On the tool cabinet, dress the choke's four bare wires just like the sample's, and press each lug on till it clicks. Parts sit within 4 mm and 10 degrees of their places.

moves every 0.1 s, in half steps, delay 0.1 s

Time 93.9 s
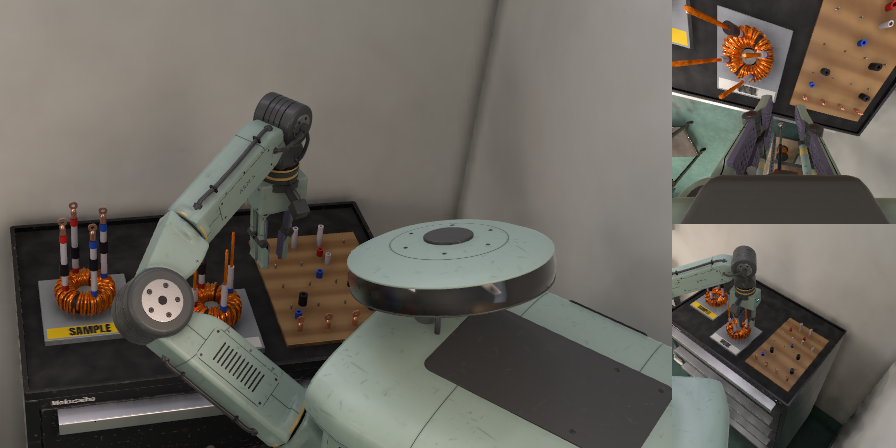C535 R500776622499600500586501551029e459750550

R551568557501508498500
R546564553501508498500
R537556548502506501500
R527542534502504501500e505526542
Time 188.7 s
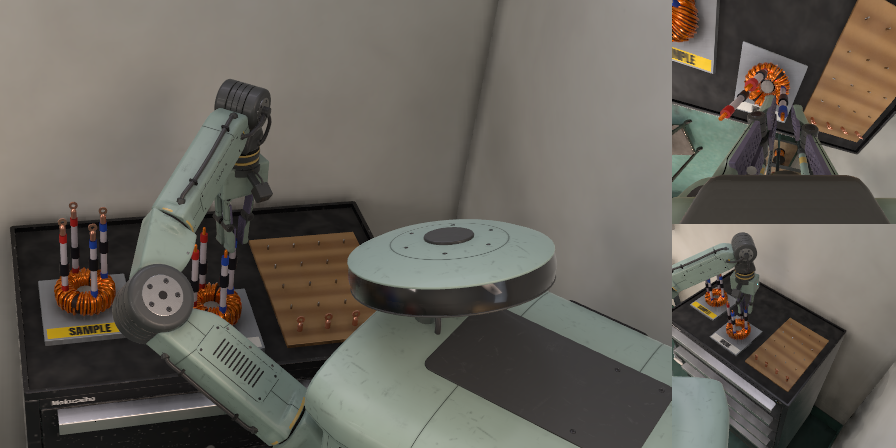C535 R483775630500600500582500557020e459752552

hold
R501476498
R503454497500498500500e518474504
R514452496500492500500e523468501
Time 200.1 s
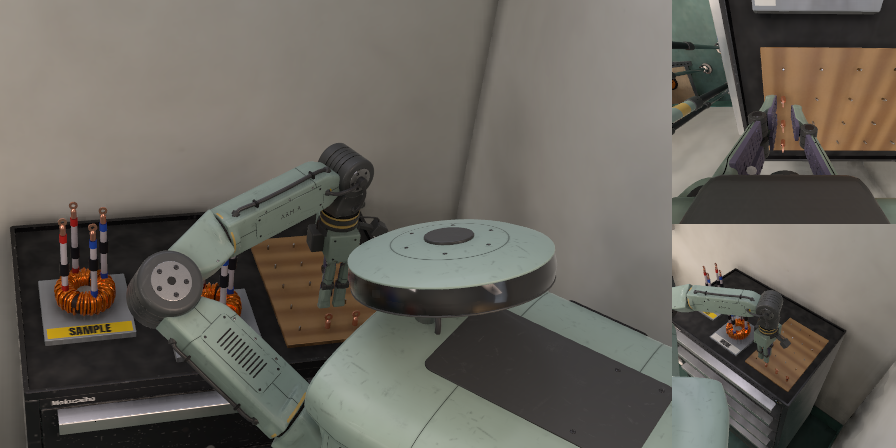C535 R525797625499600500473500596018e462754563

R504504499
hold
hold
hold
R500514500
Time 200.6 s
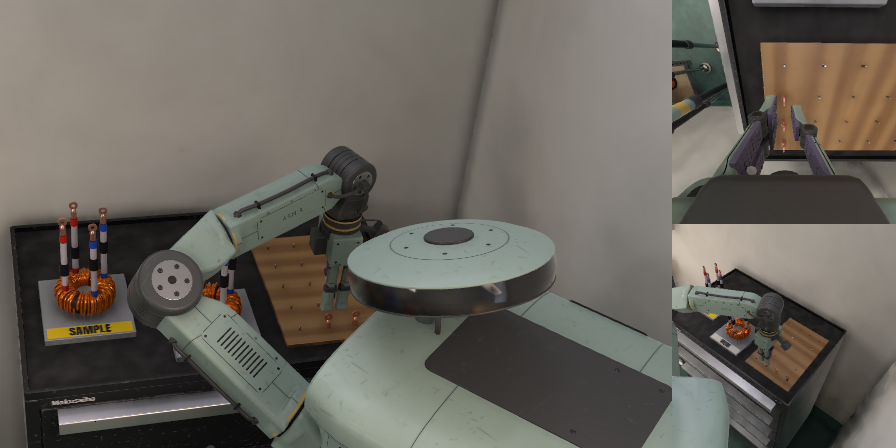C535 R526798625500600500473500596018e462754564

R500528500
R499536502
R497536501
R498530499
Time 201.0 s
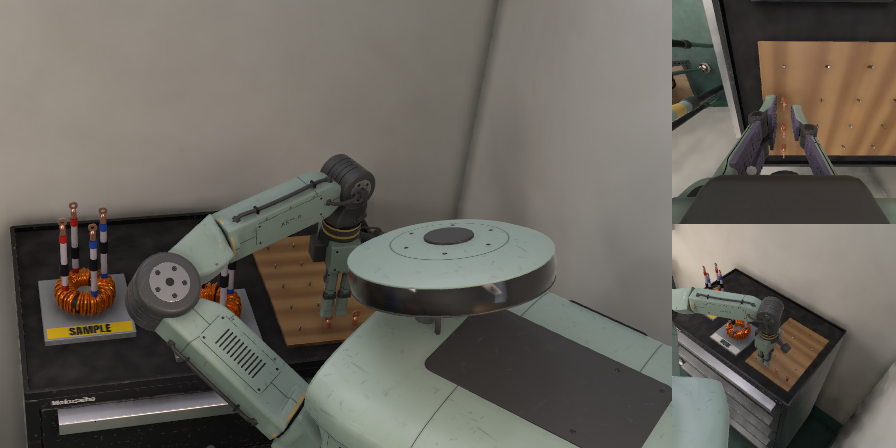C535 R526802625500600500473500596018e461756564

R498520499
R500510500
hold
hold
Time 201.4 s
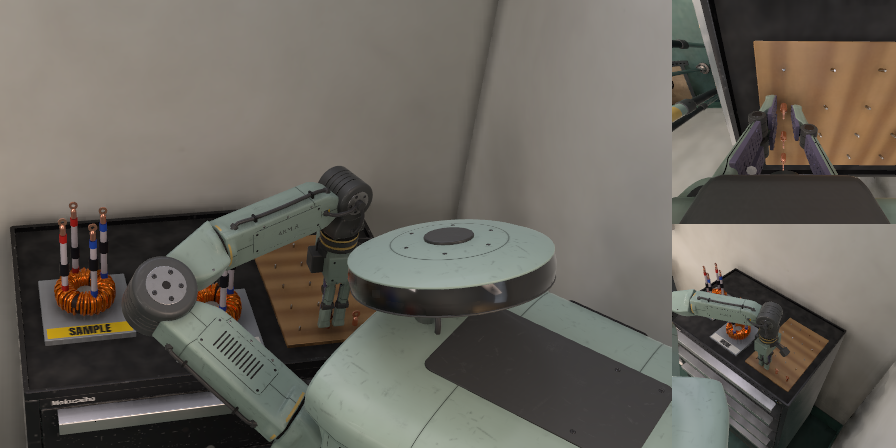C535 R526808625500600500473500596018e460758564

R500500500500500500482
hold
hold
hold
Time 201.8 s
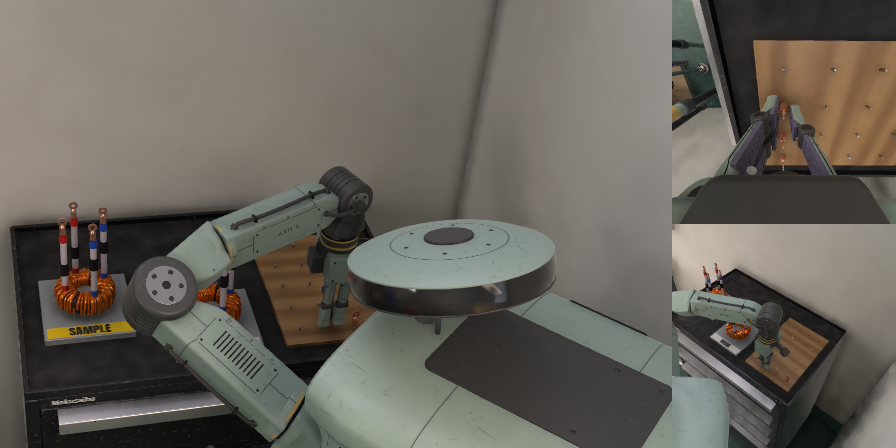C535 R526808625500600500473500596014e460758564

hold
hold
hold
hold
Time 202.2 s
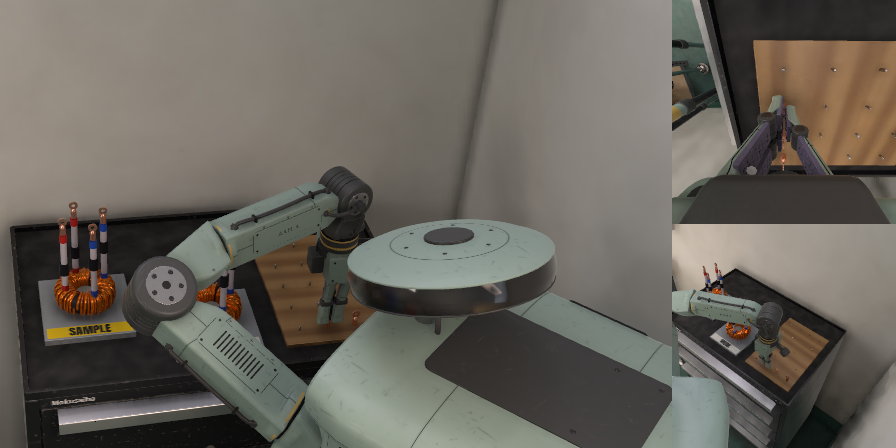C535 R526808625500600500473500596001e460758564

hold
hold
R501474498
R496446499
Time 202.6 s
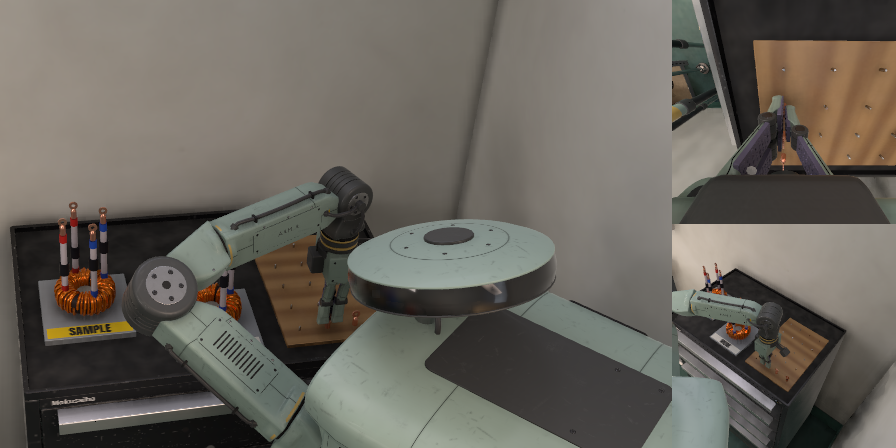C535 R526808625500600500473500596001e460758564

R481422506
R464414513
R442416521e506478483
R426428526502502501500e504484482
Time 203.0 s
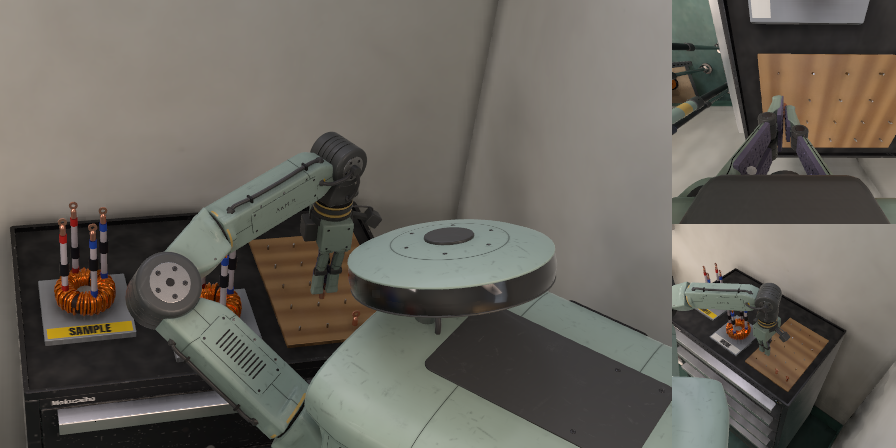C535 R520791626500600500473500596001e461754562

R418436530
R417440529
R413436532
R413438532501502503500
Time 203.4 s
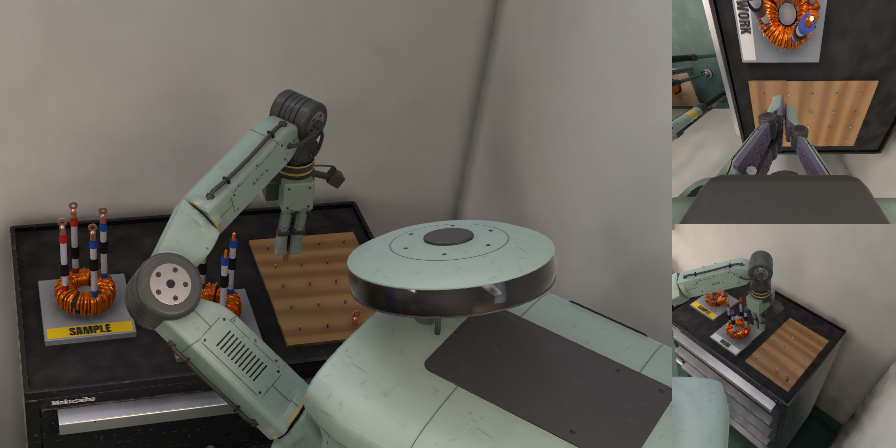C535 R503776632501600501474499596001e461752559

R412446523e511484499
R405456513e510474482
R406472496501500504500e504476470
R411486487e497486465
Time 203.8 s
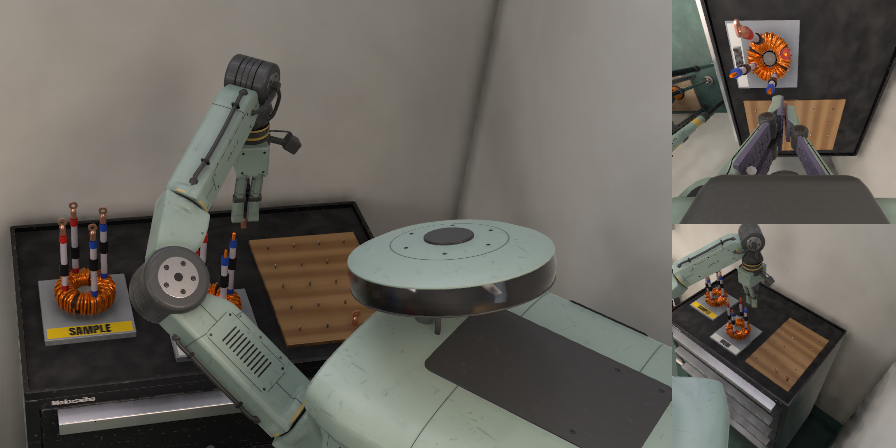C535 R483766636500600501474499597001e464749559

R433496486e495494471
R460498489e496496480
R479498493e499498489
R487500496e498500493
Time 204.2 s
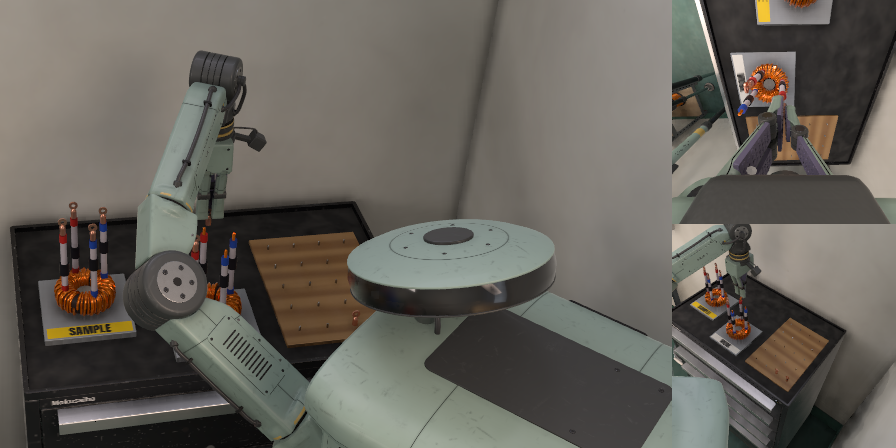C535 R471764633499600502475498597001e463747553

hold
hold
hold
R500506500498502499500
R500510500497500497500
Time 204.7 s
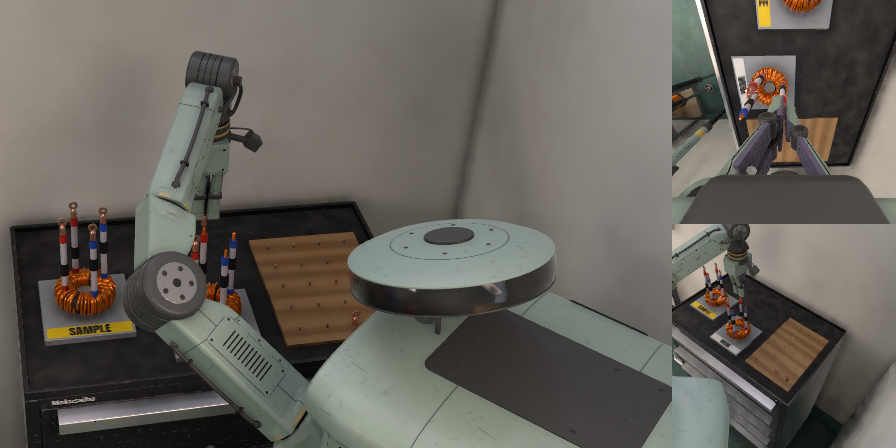C535 R470764632499600502474498597001e463747553

R500514500
R500514500
R500510500
hold
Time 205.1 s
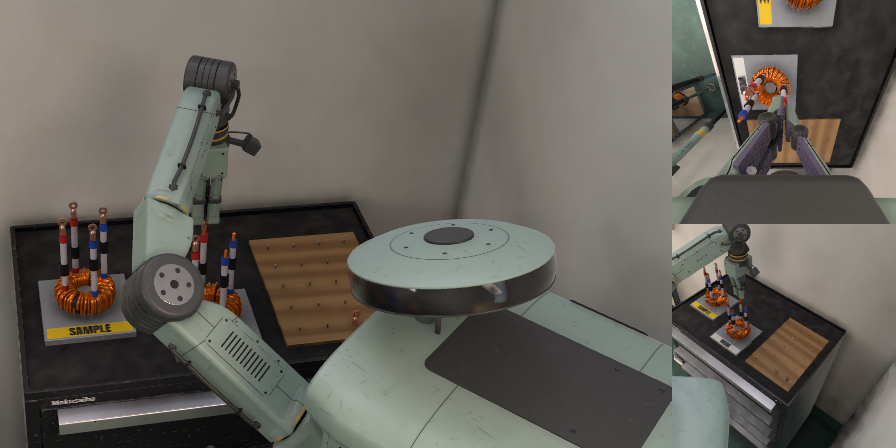C535 R470767632500600500474500597001e462748553

hold
hold
R500504500
R500510500
R500512500e499500496
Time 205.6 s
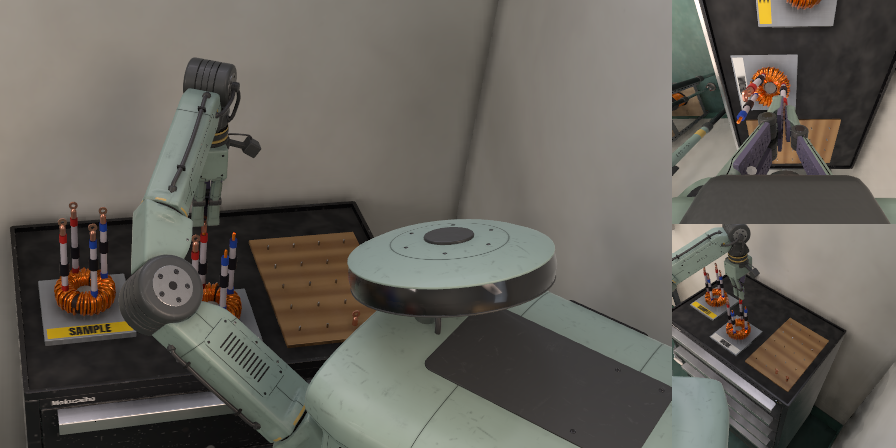C535 R470768632500600500474500597001e461748553

R500510500
R497510501
hold
hold
R499504502
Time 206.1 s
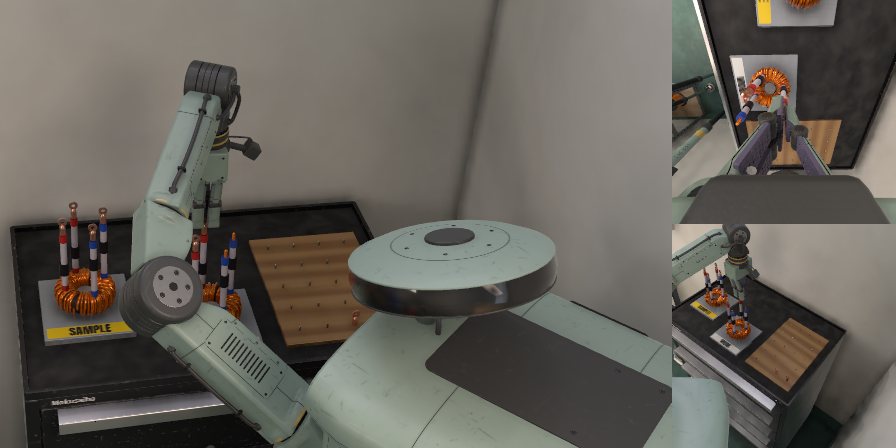C535 R470769632500600501474499597001e461748552

R499498502
hold
hold
hold
hold
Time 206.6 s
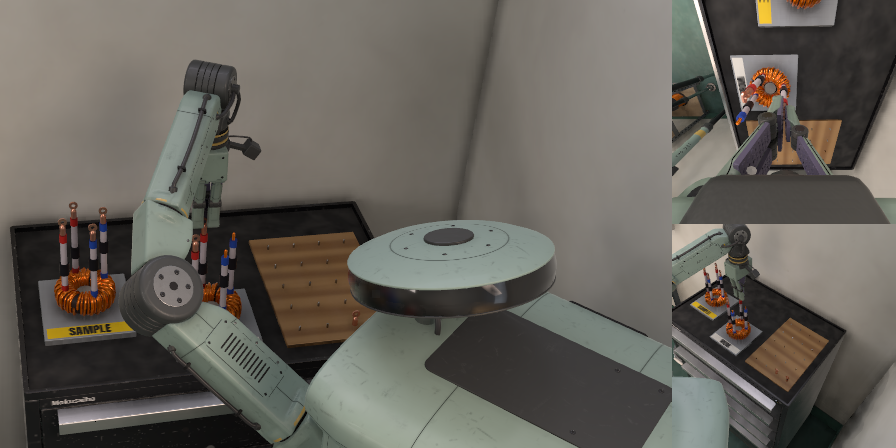C535 R470769632500600500474500597001e462748552

R500500500500500500514
R500500500500500500512
hold
hold
hold
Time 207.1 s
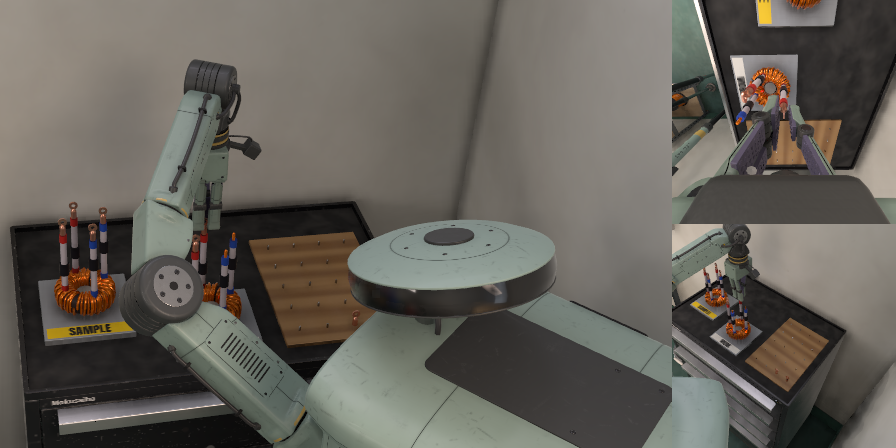C535 R470768632500600500474500597016e462748552

hold
hold
hold
R517482506502500501500
R540468513504500501500
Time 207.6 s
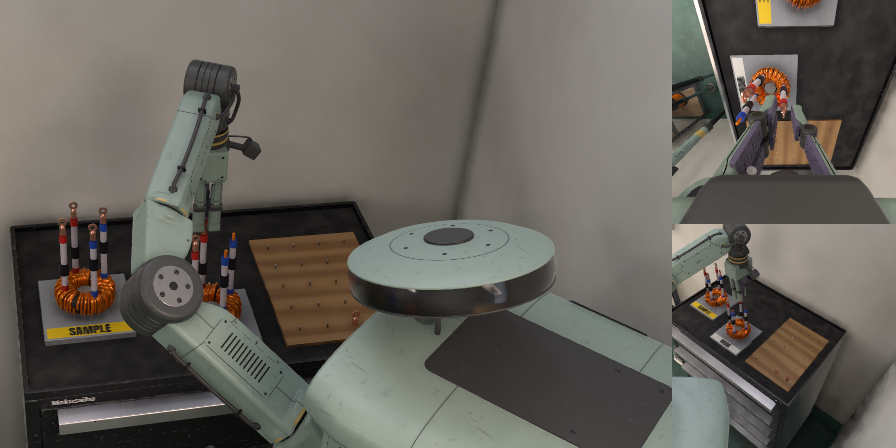C535 R470768632500600500474500597018e462748552

R570480517
R593506518e513498530
R599530508
R598546497
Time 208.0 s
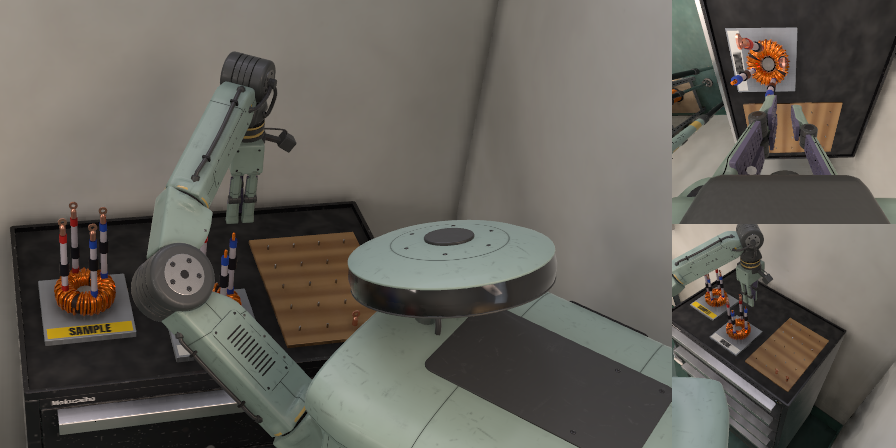C535 R486766636499600502475498597018e465746557

R593554487e487528521
R592558484499498497500e487532527
R590560484
R589558479
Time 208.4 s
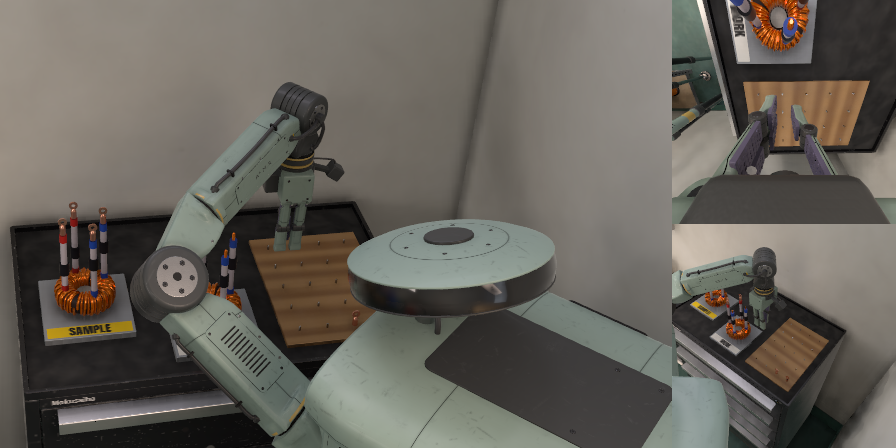C535 R506778634499600501474499596018e463750561

R592556478
R590556482
R586556482498500499500e512516540
R577552484e511528550
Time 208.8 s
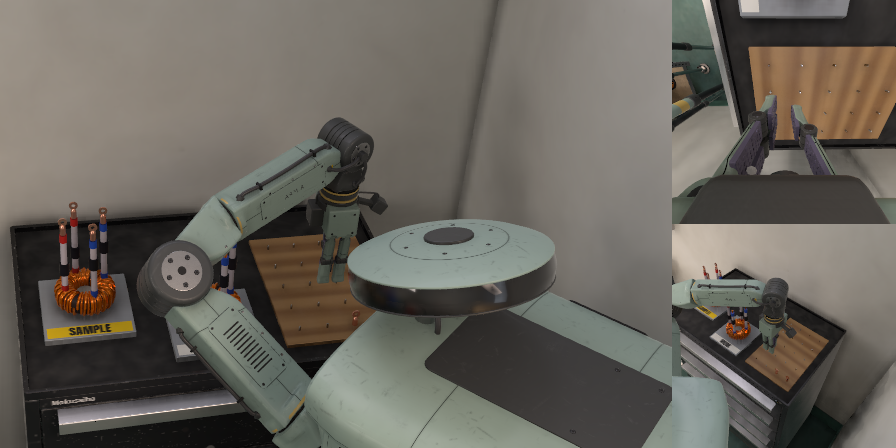C535 R526790630499600501473499596018e465751566

R556538489499498497500
R534522492
R519512494
R511508497
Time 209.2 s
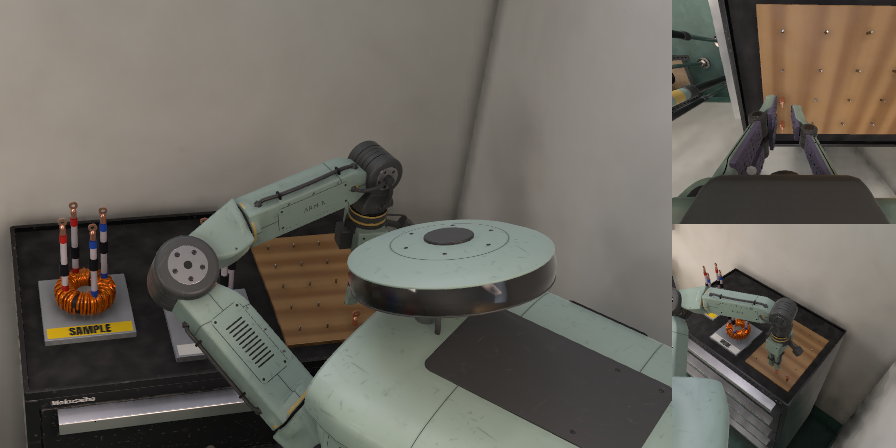C535 R537797628499600500472500596018e467755574

hold
R500502500
hold
hold
R500514500
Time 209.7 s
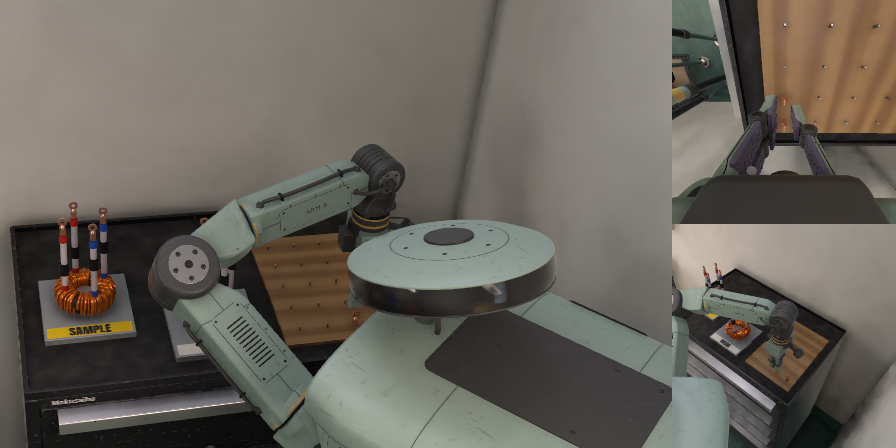C535 R538798628500600500473500596018e467755574

R500528500
R499536502
R499536502
R500528500
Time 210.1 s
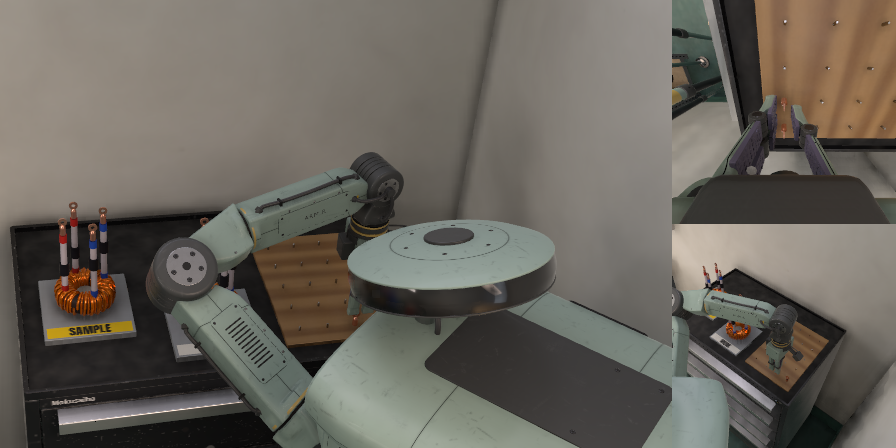C535 R538803628500600500472500596018e466757575

R500520500
R500510500
hold
hold
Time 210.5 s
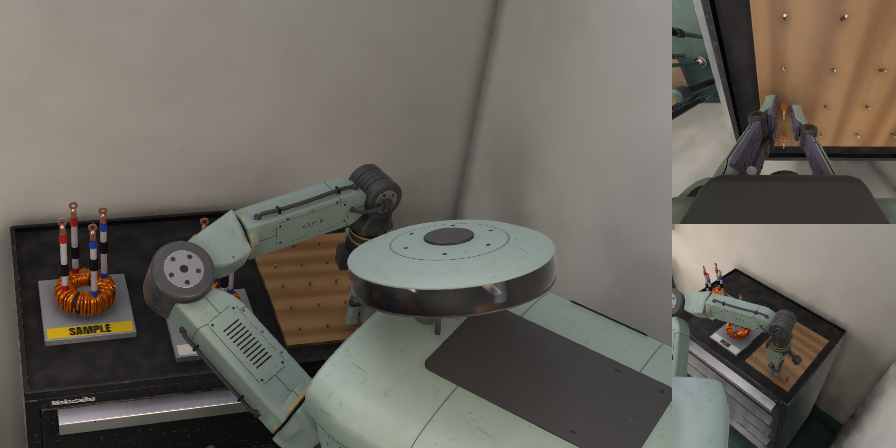C535 R538808628500600500473500596018e465759575

R500500500500500500482
hold
hold
hold
hold
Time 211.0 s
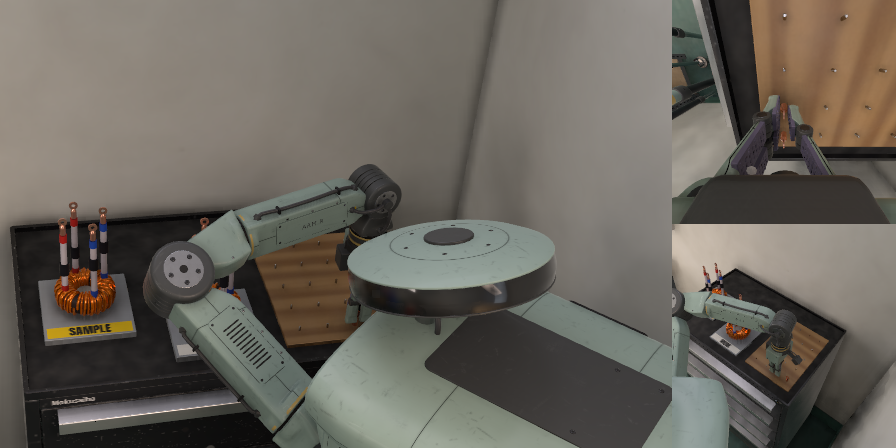C535 R538808628500600500473500596006e465759575

hold
hold
hold
hold
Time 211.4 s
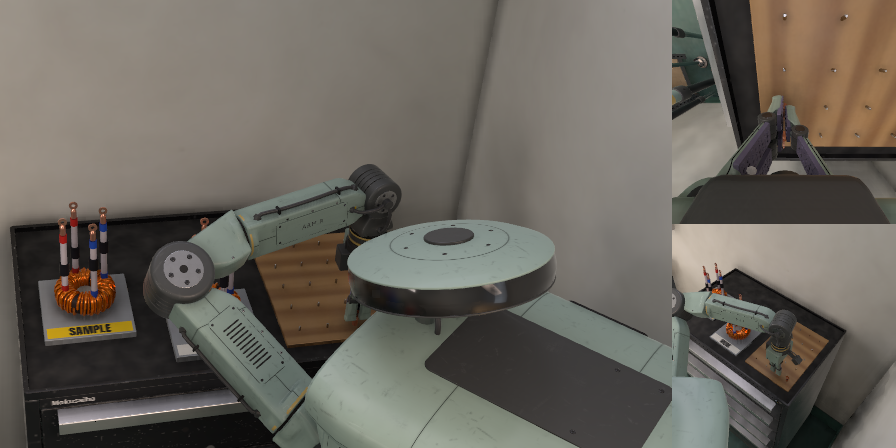C535 R538808628500600500473500596001e465759575

hold
R498476499
R492448499
R474430502
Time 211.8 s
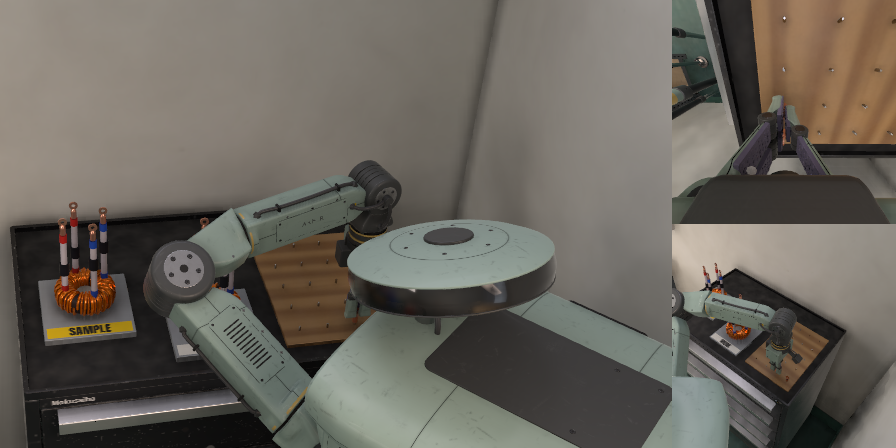C535 R537804628500600500473500596001e465758575

R454424506
R435428506498502499500
R421434503
R417438504
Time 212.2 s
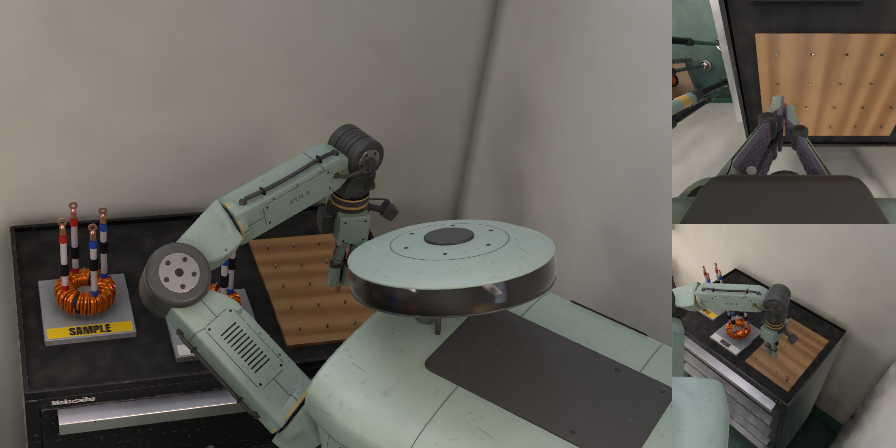C535 R526789629501600500473500596001e464755570

R418438504
R423440504499502502500e496486473
R418436504e499482472
R414440505e504474470
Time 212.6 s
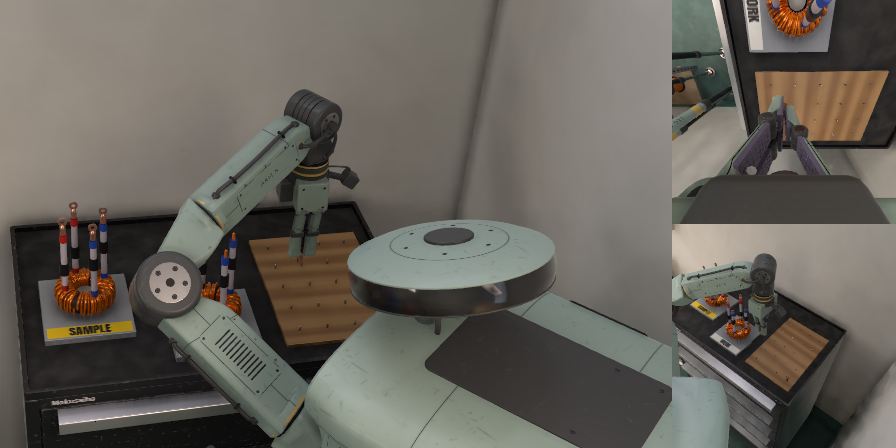C535 R509775629501600500474501597001e462754563

R411446506e509460459
R413460507501502503500e511462460
R420476507e508474469
R439492505e502490482
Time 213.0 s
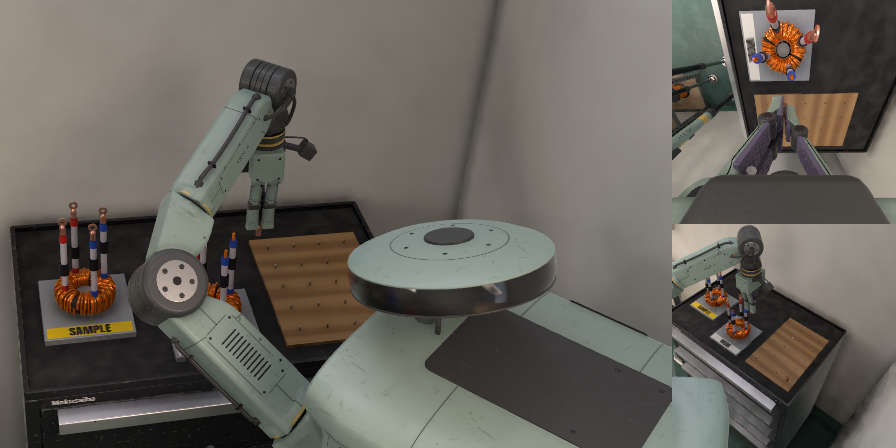C535 R492765630501600500475500597001e463747556

R459500503e499496489
R479502499
R490500499
R496500501
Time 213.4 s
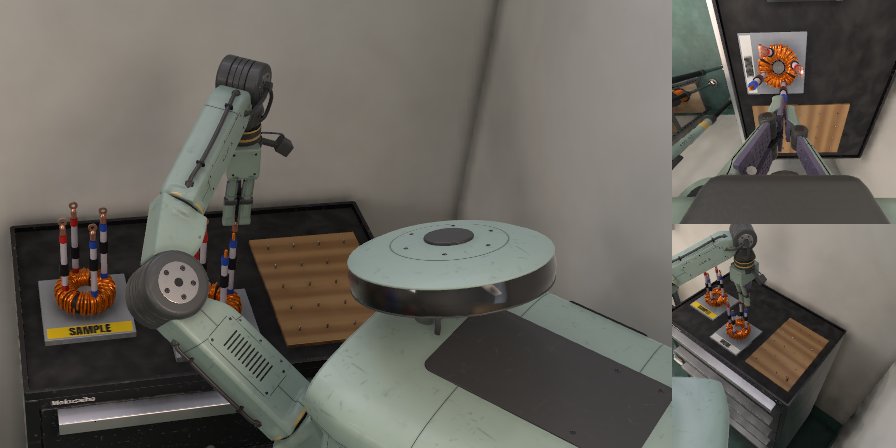C535 R483764630500600500475500597001e463746553

hold
R500500500
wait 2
R501506498
R503510499
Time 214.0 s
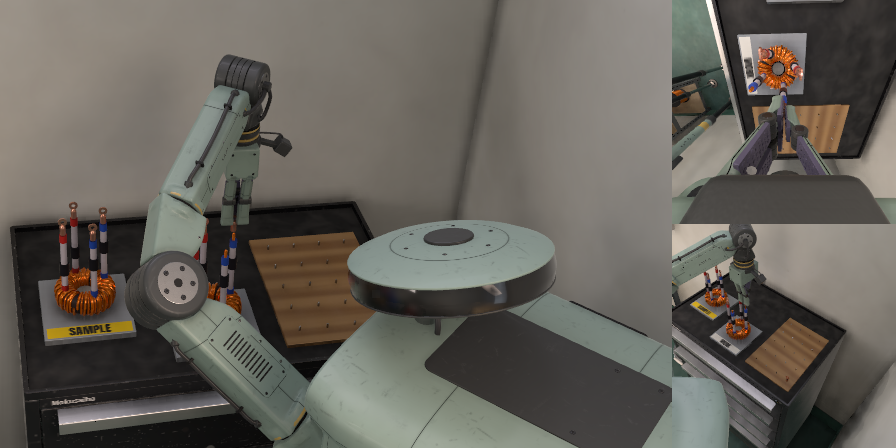C535 R482764630500600500475500597001e463746553

R501514498
R500512500
R500508500
hold
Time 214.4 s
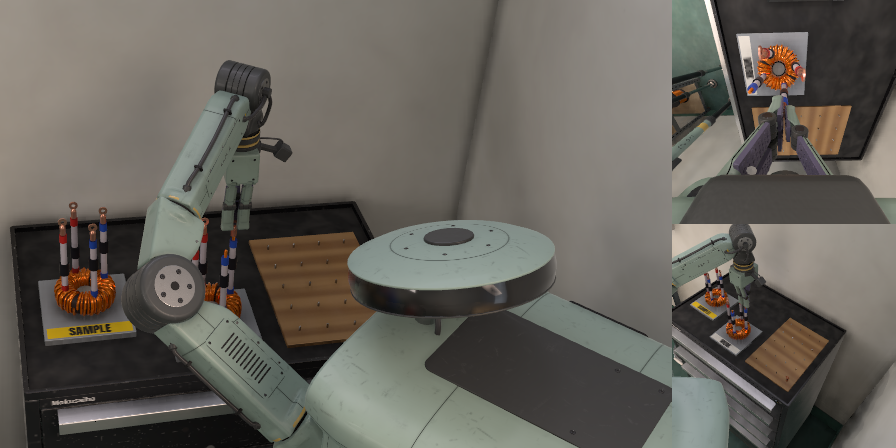C535 R482767630500600500475500597001e462747552

hold
hold
R500506500
R500510500
R500512500
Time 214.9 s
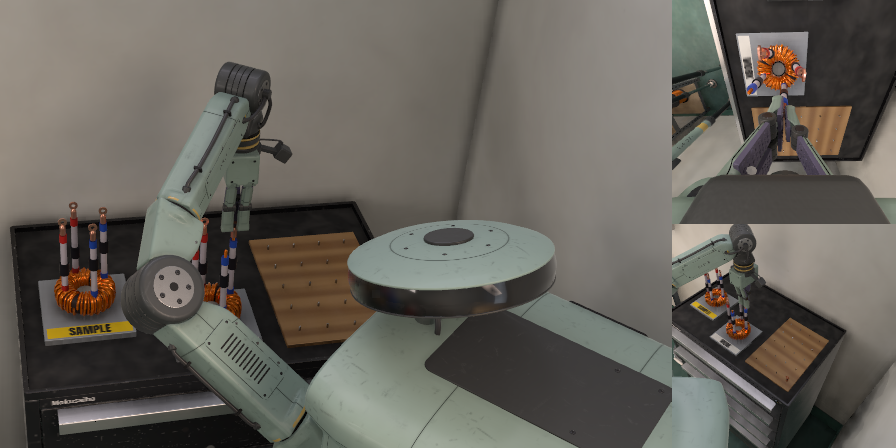C535 R482768630500600500475500597001e462748552

R500510500
R498510499
hold
hold
R497504501
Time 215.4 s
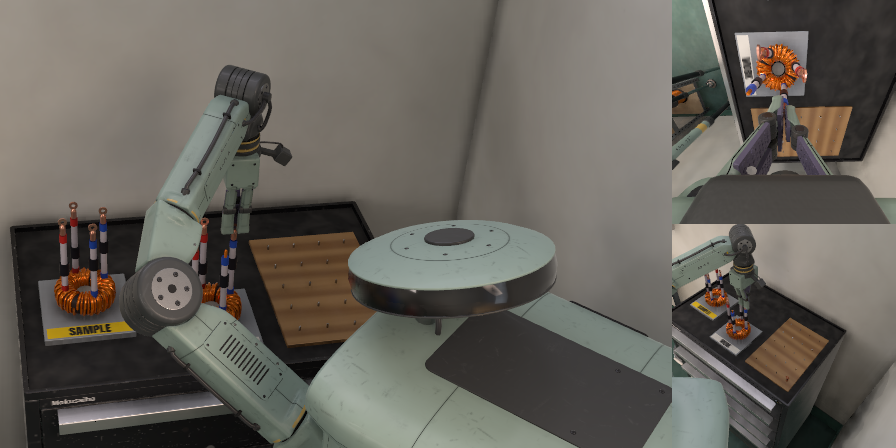C535 R482768630500600501475499597001e461748552

R497498501
hold
hold
hold
hold
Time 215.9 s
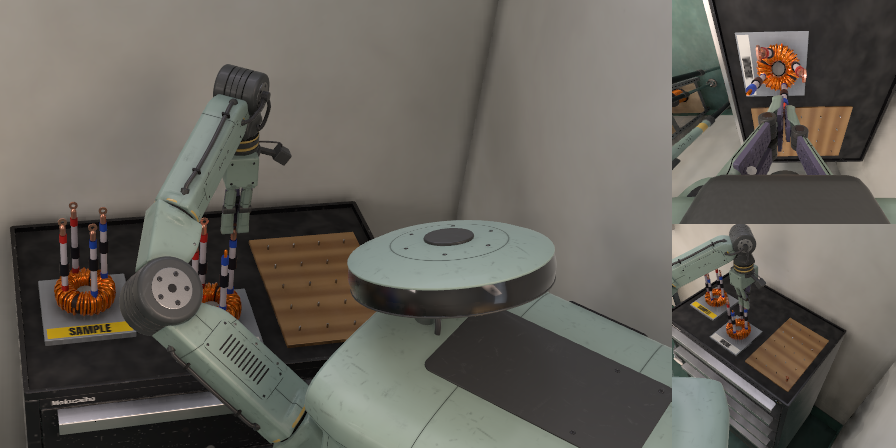C535 R482768630500600500475500597001e462748552

R501500498499500502514
R501500498499500502512
hold
hold
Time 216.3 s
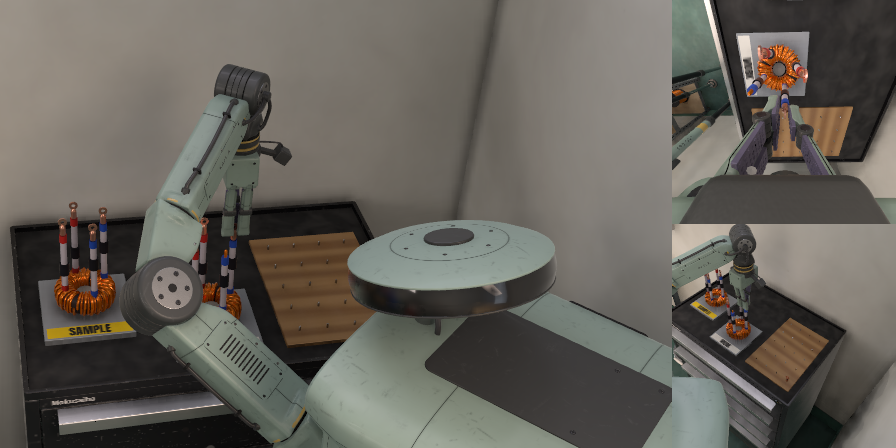C535 R482768630500600500475500597015e462748552

hold
hold
R506486500500502500500
R512474502500506500500
R516478501500518500500e513486506
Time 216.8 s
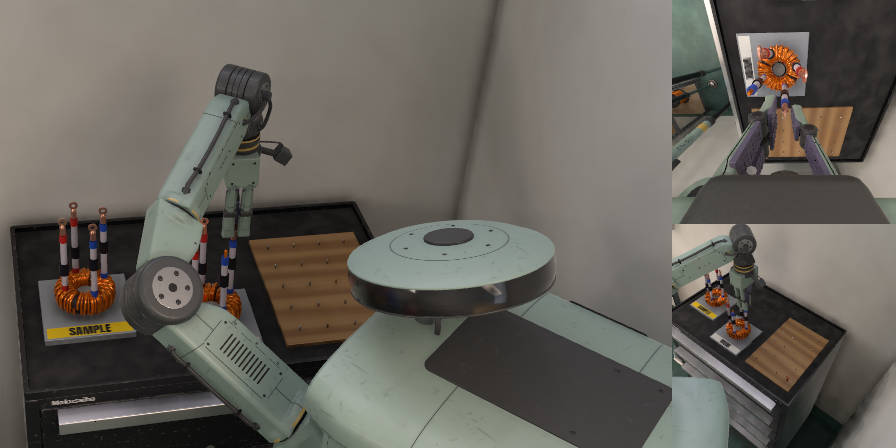C535 R483767630500600500475500597018e462748552

R521490501500530500500e507492504
R532502500500536500500e501502509
R542510499500536500500e497508514
R538512500500536500500e497512514
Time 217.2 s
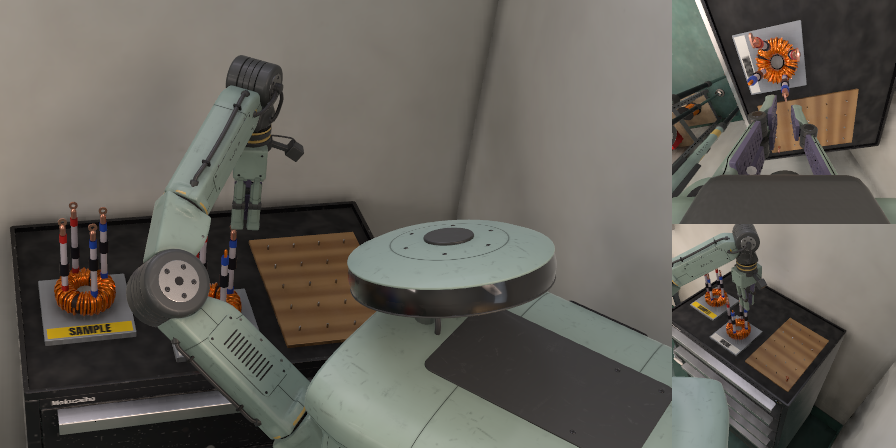C535 R488765630500600500495500600018e464746554

R527510501500536500500e497510514
R521510501500536500500e496510511
R519510500500536500500e496510511
R521512501500536500500e496512511
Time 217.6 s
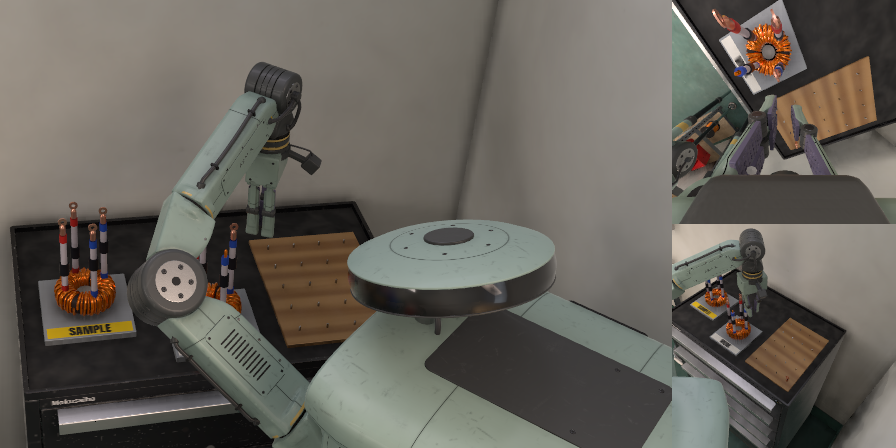C535 R494767630499600500521500598018e463748557

R522512499499536497500e496514513
R523514499499538497500e496514513
R525514500500538500500
R527514501500536500500
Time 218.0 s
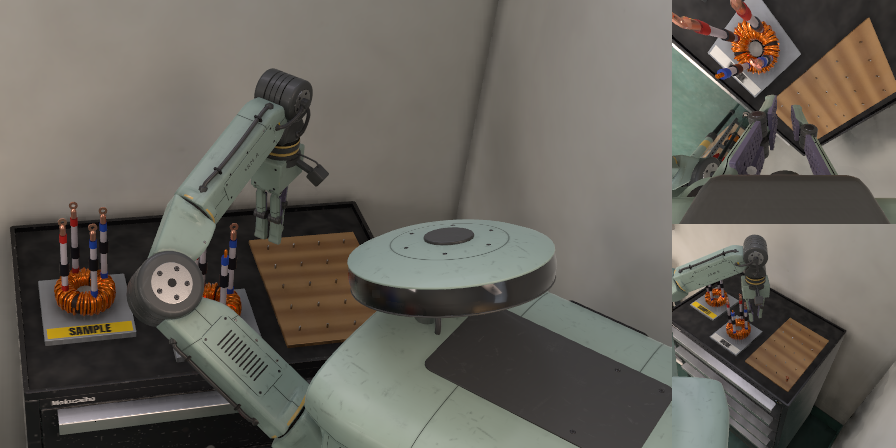C535 R499770630500600500547500588018e462751560

R527516501500536500500
R527516501500538500500
R527516501500538500500e501512517
R527516501500536500500
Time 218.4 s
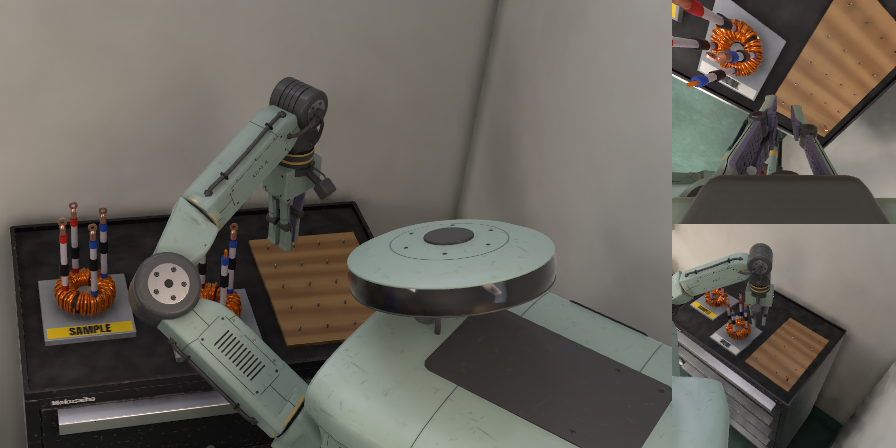C535 R504773630500600500567500574018e461755564

R529516501500538500500
R529516501500538500500
R527516503500536500500e504514520
R527516501500536500500e504512518
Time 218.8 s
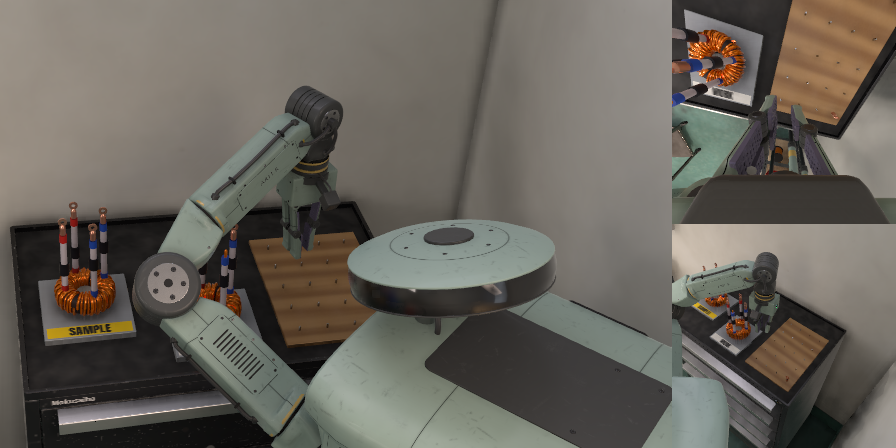C535 R511776631500600500587500549018e462758568

R530516499500538500500e504510518
R530516499500538500500e506494506
R528516499500538500500e506490502
R526514498498536499500e505504510
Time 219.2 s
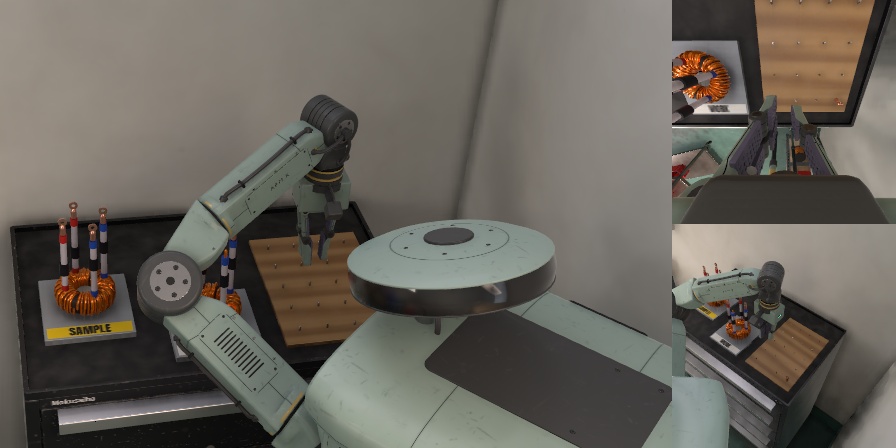C535 R516779631499600500596500526018e463759571

R527516501499538497500e506514521
R527516501501538498500e504520525
R527514501500536500500e505514523
R530514499500536500500e509494509
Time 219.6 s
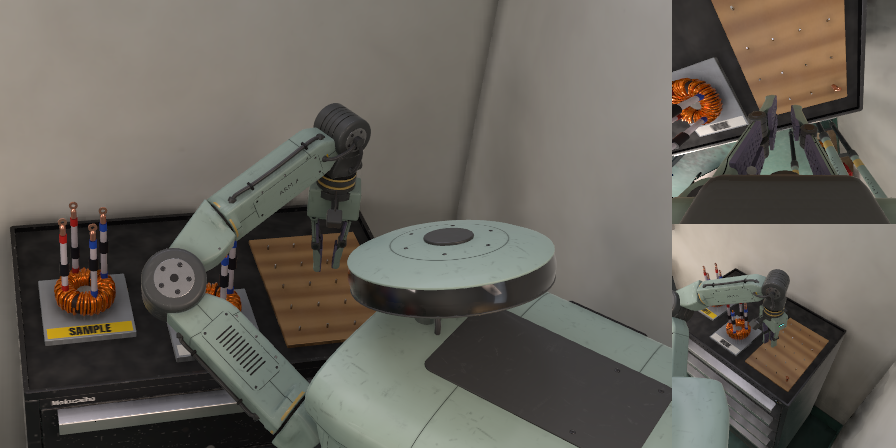C535 R523783631500600500600500495018e464761575

R529516501500536500500e509488503
R527516501500538500500
R527516501500538500500
R527518501500538500500
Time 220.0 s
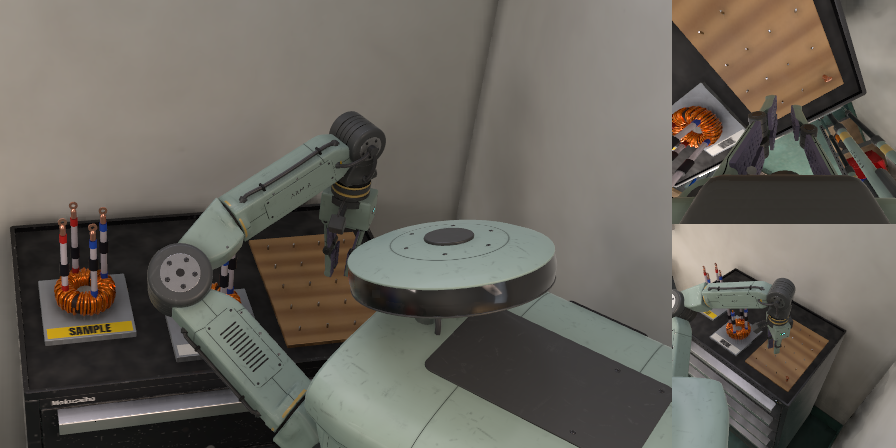C535 R529787631500600500595500468018e466761578

R526518498500538500500
R526516498500536500500e506508513
R525514500501536498500e508486501
R528516499500538500500e509490505
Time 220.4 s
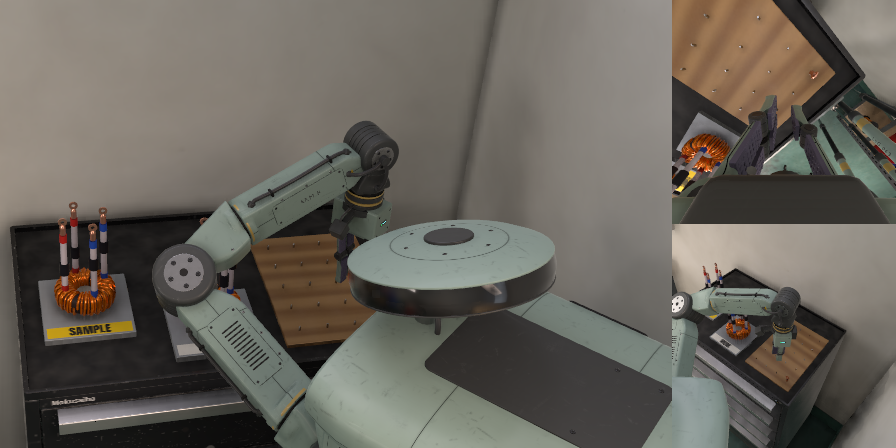C535 R535790631500600500582500443018e468764583

R528516499500538500500e509506516
R527516501500536500500
R527514501500536500500
R527514501501538498500
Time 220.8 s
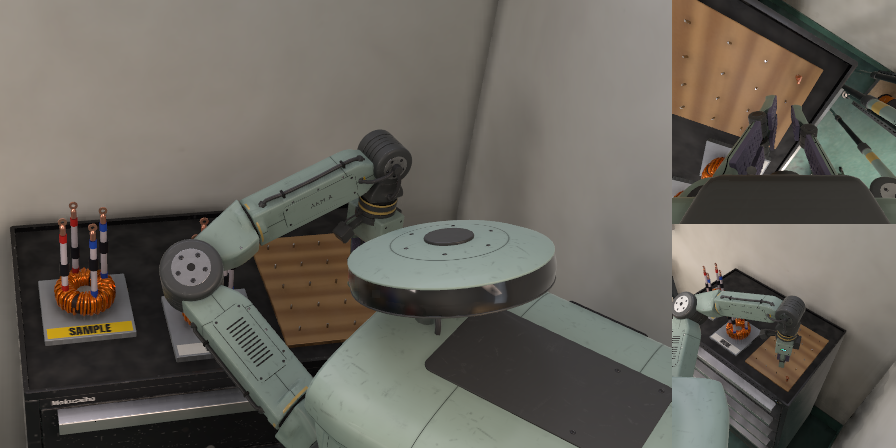C535 R540793631500600500566500425018e470764585

R527516501501538498500e512502515
R527514501500534500500e510482501
R525512500500532500500e513488506
R519510500500524500500
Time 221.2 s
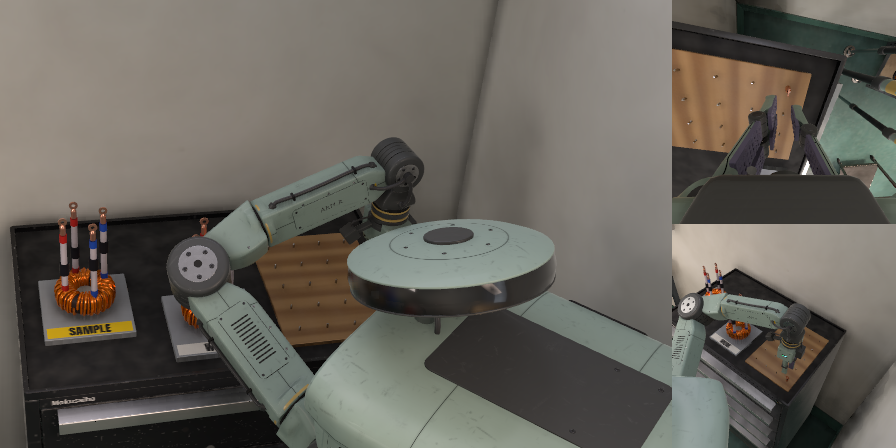C535 R546797632500600500543500409018e472765589

R510506501500516500500
hold
hold
R500500500
